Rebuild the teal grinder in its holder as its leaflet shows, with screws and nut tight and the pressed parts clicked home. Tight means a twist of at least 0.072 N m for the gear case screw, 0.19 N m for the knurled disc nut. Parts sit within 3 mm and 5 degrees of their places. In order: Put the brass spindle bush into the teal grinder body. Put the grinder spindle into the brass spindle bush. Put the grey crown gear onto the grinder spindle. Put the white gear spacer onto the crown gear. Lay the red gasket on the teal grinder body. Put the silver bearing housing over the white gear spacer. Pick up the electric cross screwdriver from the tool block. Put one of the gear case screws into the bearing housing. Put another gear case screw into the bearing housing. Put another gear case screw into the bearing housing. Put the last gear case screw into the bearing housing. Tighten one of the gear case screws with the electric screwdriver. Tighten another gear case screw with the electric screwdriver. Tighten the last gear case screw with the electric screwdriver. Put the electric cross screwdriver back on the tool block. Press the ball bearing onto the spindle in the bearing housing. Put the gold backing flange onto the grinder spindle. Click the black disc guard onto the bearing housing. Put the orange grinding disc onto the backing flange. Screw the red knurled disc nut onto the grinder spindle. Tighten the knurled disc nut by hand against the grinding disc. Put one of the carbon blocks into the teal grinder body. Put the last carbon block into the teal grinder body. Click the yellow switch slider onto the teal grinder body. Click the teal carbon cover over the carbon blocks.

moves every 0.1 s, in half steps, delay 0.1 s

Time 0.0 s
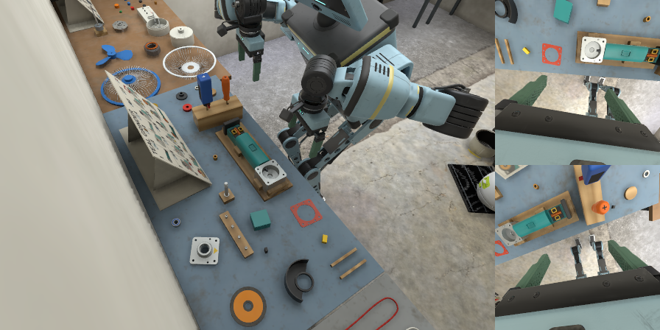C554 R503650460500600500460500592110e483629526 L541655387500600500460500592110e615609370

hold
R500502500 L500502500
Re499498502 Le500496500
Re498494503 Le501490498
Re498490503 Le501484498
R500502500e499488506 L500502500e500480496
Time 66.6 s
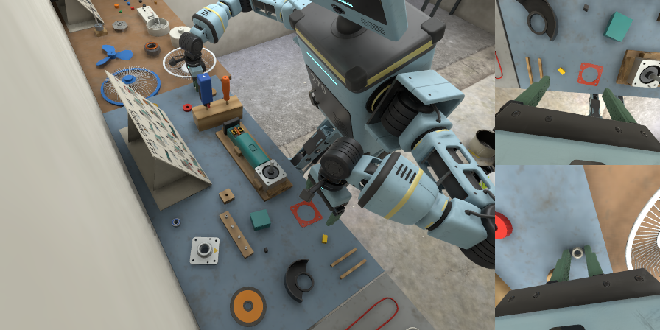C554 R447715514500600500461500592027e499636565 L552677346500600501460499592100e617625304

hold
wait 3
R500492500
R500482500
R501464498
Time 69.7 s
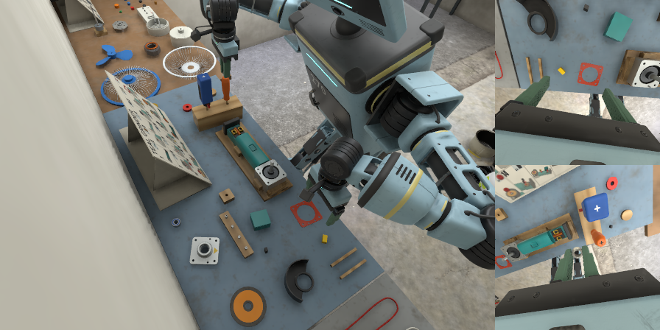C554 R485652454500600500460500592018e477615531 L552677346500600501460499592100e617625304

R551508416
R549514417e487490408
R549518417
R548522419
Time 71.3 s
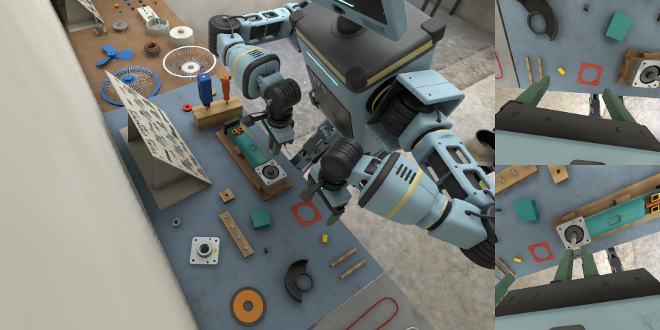C554 R524676393500600500460500592018e483620459 L552677346500600501460499592100e617625304

R503530495
R501520498
R500512500
hold
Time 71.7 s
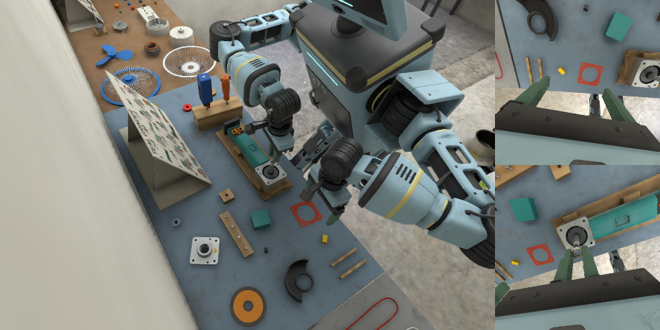C554 R524681391500600500460500592018e484623457 L552677346500600501460499592100e617625304

hold
hold
R498500499
R498502499
R497504498
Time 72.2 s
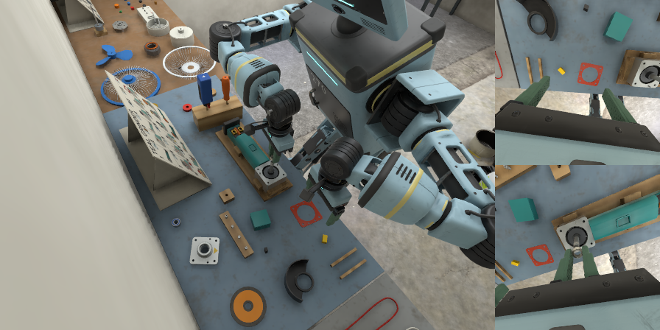C554 R524682391500600500460500592018e484624457 L552677346500600501460499592100e617625304

R495506497
R496508495
R497510496
R497512498
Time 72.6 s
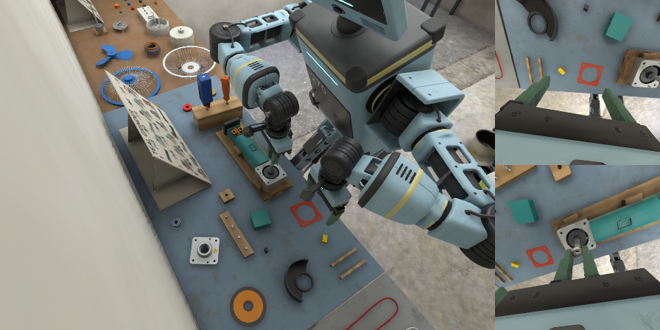C554 R523683391500600500460500592018e484625457 L552677346500600501460499592100e617625304

R498512499
R500510500
R500510500
R500514500e500500500
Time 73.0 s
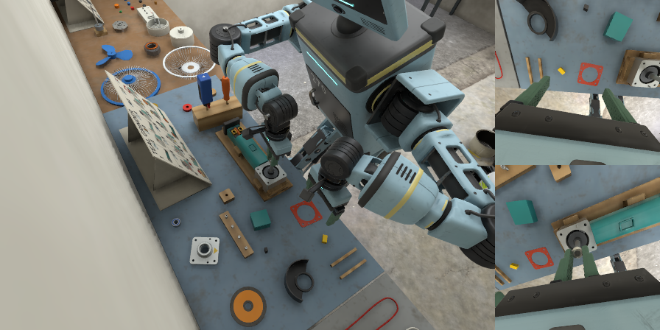C554 R523685391500600500460500592018e484626457 L552676346500600501460499592100e617625304

R500500500
hold
hold
hold
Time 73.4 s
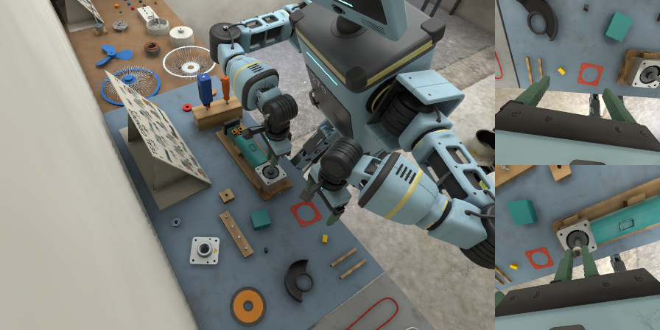C554 R523685391500600500460500592018e484625457 L552677346500600501460499592100e617625304

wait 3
R502500501
hold
R502504501
R502508501
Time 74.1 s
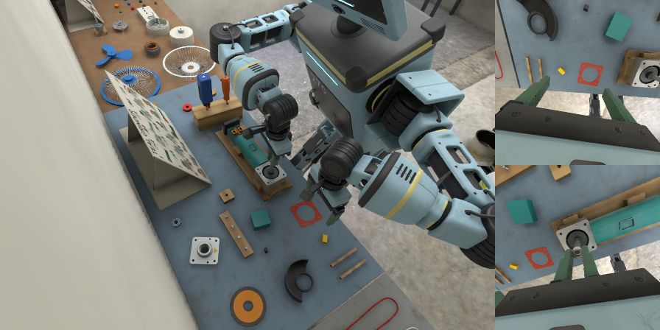C554 R523685391500600500460500592018e484625457 L552677346500600501460499592100e617625304

R502510501
R502510501
R500512500
R500512500
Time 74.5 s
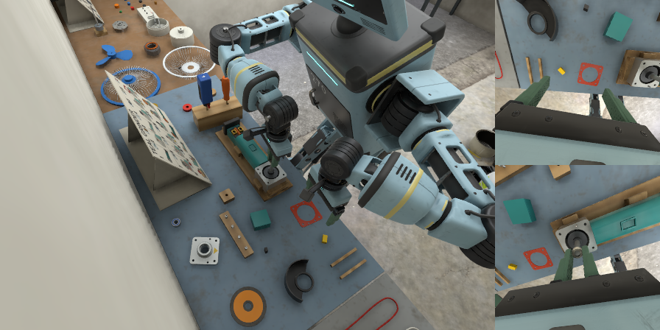C554 R523687391500600500460500592018e484626457 L552677346500600501460499592100e617625304

R500512500
R500510500
R500510500
R500510500
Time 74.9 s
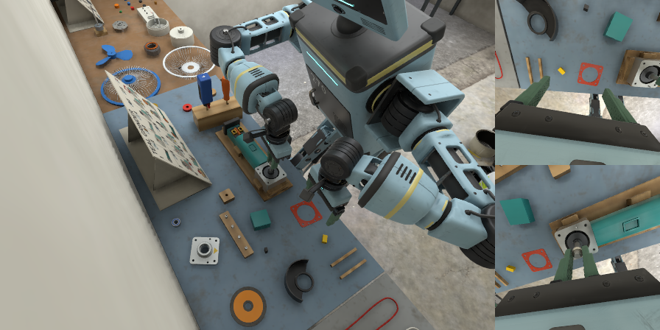C554 R523689391500600500460500592018e484627457 L552677346500600501460499592100e617625304

R500510500
R500512500
R500512500
R500510500
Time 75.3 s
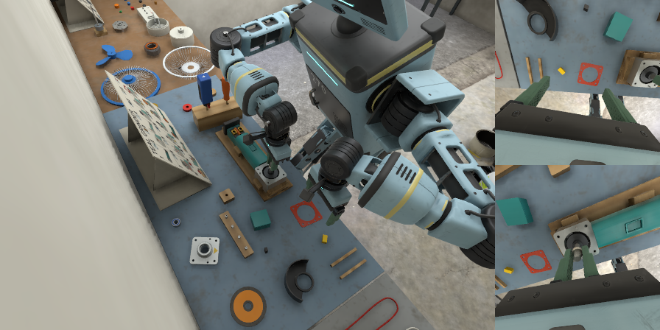C554 R523692391500600500460500592018e484629457 L552677346500600501460499592100e617625304

R500510500
R500510500
R500510500
R501512498
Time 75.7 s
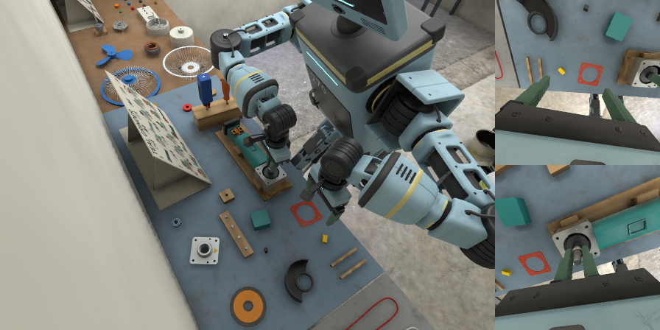C554 R523694391500600500460500592018e484630457 L552677346500600501460499592100e617625304

R500512500
R500512500
R500510500
R500510500
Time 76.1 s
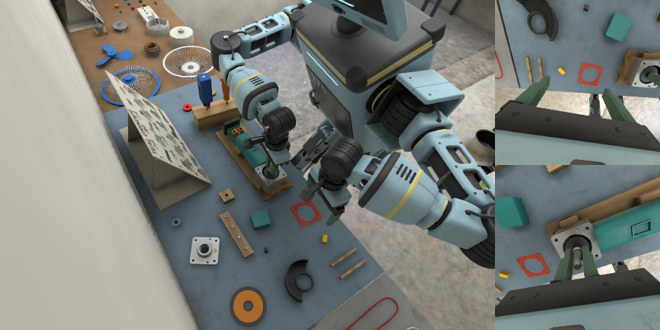C554 R523696391500600500460500592018e485632457 L552677346500600501460499592100e617625304

R500508500
R500508500
hold
R500500500500500500500
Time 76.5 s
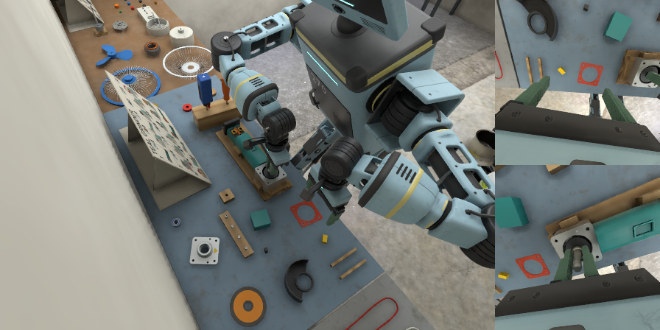C554 R523697391499600500460500592018e485632457 L552676346500600501460499592100e617625304

hold
hold
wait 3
R500500500501500498500
R500502500
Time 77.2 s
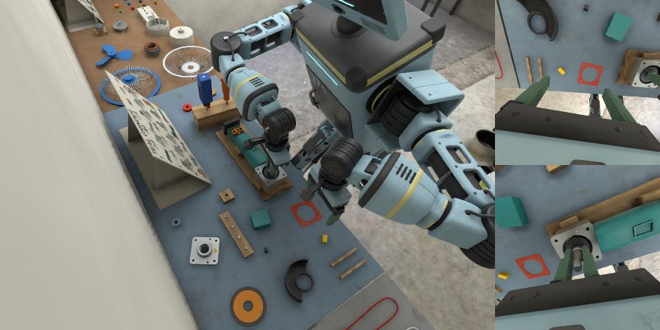C554 R523697391499600500460500592018e485632457 L552677346500600501460499592100e617625304

hold
R500504500
R500506500
R500508500
hold
hold
R500510500
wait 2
R500506500
R500504500
R500502500
R500500500500500500514
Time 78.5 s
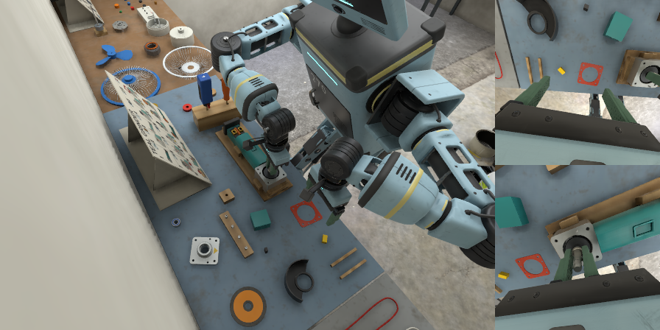C554 R523697391500600500460500592018e485632457 L552677346500600501460499592100e617625304

hold
hold
hold
hold
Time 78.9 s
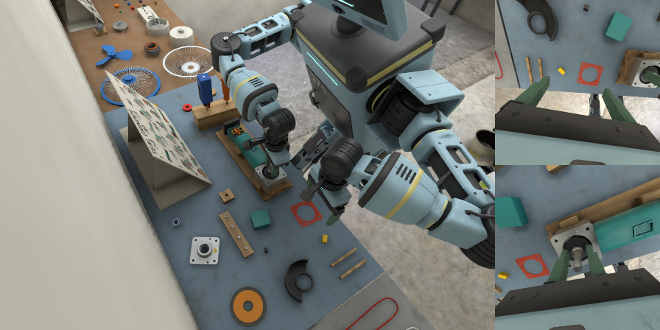C554 R523697391500600500460500592032e485632457 L552677346500600501460499592100e617625304

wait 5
R500494500
R500486500500500500504
R500470500
R501456503
R497442505500498500500
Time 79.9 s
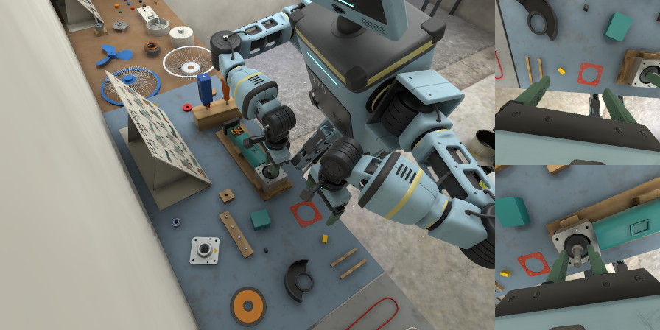C554 R523694391500600500460500592036e484631457 L552677346500600501460499592100e617625304

R491436509500494500500
R485438515500488500500
R482446524500482500503e485466526
R474452534500474500500
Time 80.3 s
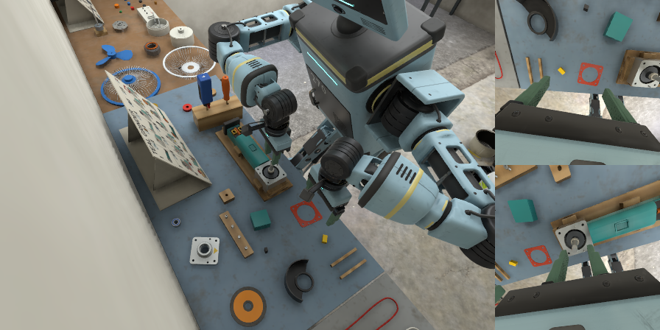C554 R522681393500600500456500590036e483624459 L552677346500600501460499592100e617625304

R468460541500468500500
R463464546500464500500 L497504501
R462468547503462499505 L496510503
R462468547503462499500 L495520504500498500500
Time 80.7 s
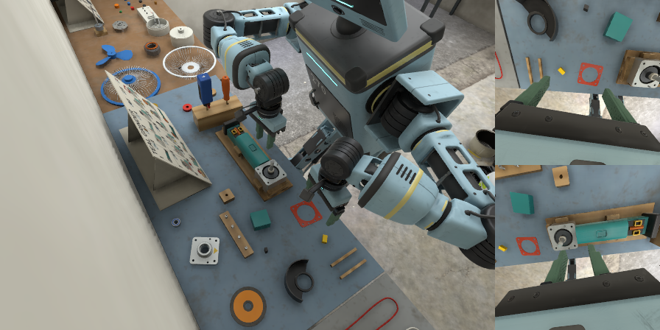C554 R515672401500600499437501577039e478619469 L552677346500600501460499592100e617625304

R464466548500464500500 L493530505
R464464548500464500500 L492538507500496500500
R462466547500464500504e489482556 L489542508
R460466546502462501500 L489548512500498500500
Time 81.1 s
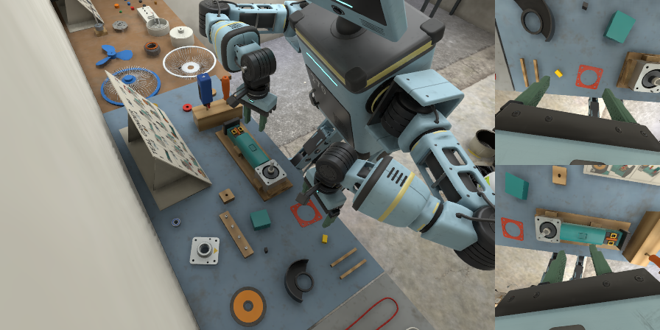C554 R507664412500600499418501557044e474617481 L551683347500600501458499591100e615626304

R459468548502462501500 L490550517500498500500
R456476553500464500500 L495550520500498500500
R452476558500464500505 L498546524
R449484563500462500500 L500546528
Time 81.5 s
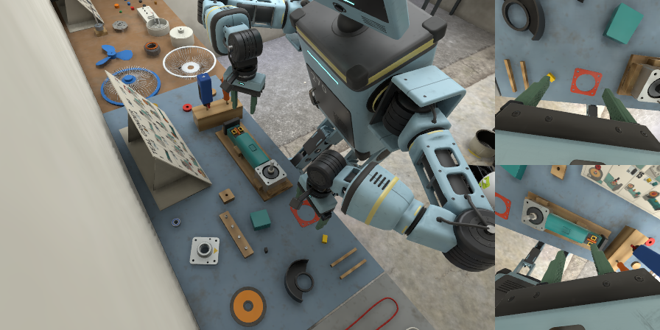C554 R498657422500600499405500532048e472615494 L549693350500600501457500590100e609628303

R445492565502462501500 L501544526
R442496566502464501500 L501542523
R440498567500464500504e506506575 L502540522
R439500569500462500500e512490580 L505538519e481514501
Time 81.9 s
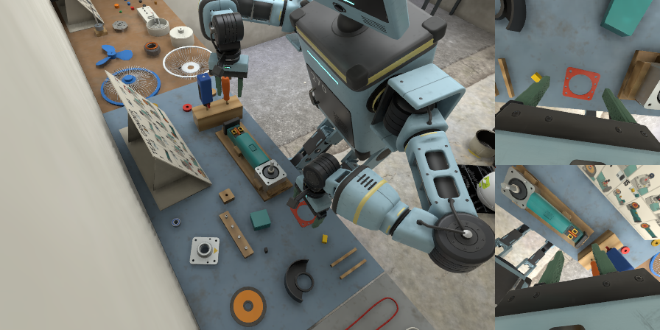C554 R486655436500600500400500504053e472617510 L549703356500600501457500590100e603633304

R440498570502462501503 L507534516
R441494568500464500500 L506526510
R446502564500466500500e517508560 L508524507
R454498557500470500500 L505514503
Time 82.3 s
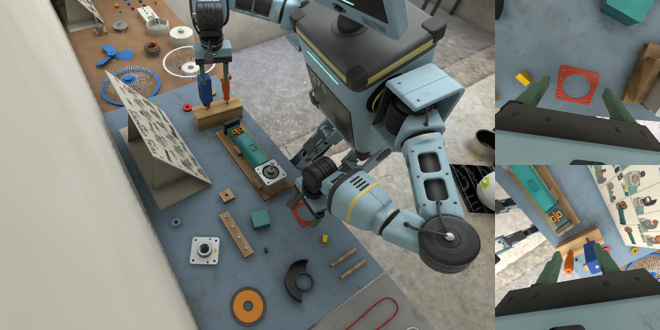C554 R473655451501600500403500477060e475618526 L550711360500600501457499590100e600636304

R466498545502476501500 L503508502
R477498528502484501500 L502504501
R486500517500490500504
hold
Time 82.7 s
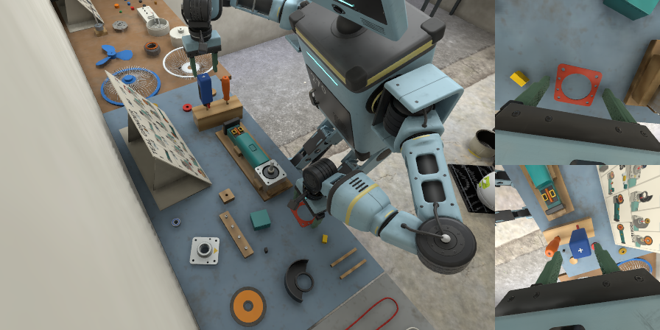C554 R465654461500600500409500459060e478619535 L551713360500600501457499590100e600637304

R499500502500498500497
hold
hold
hold
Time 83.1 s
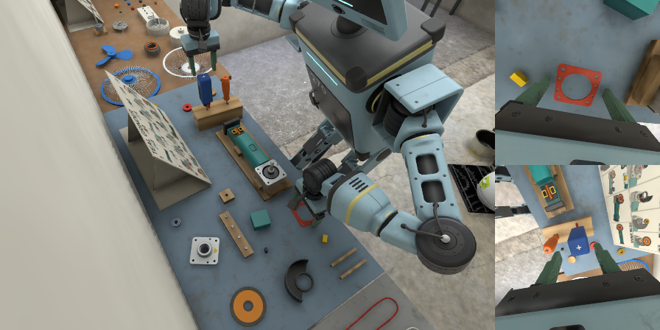C554 R465654462501600500410500457061e478619535 L551713360500600501457499590100e600637304

hold
L500500500500500500503
hold
L500502500500500500493
L500506500
